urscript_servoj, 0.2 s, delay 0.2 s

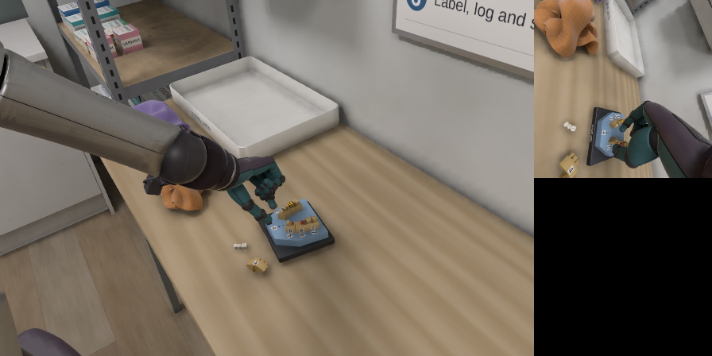R joints -56 25 -47 122 -65 -5 47, 519 82 86, 22 -38 -90, 87 50 0, 12, tips 15 28 124, 15 66 126, 6 44 74, -10 41 66, -21 39 59. Torso joints 678. Camera 134 -365 604, 53 60 -60, 68 -72 -12
servoj([-0.9794, 0.4294, -0.8157, 2.1254, -1.1351, -0.0885, 0.8184])
rq_move(223)
set_thumb([0.015, 0.028, 0.124])
set_index([0.015, 0.066, 0.126])
set_middle([0.006, 0.044, 0.074])
set_ring([-0.010, 0.041, 0.066])
set_little([-0.021, 0.039, 0.059])
set_torso([0.678])

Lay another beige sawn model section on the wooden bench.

servoj([-0.9036, 0.5177, -0.8276, 2.0675, -1.1960, -0.1507, 0.8946])
rq_move(224)
set_middle([0.006, 0.044, 0.075])
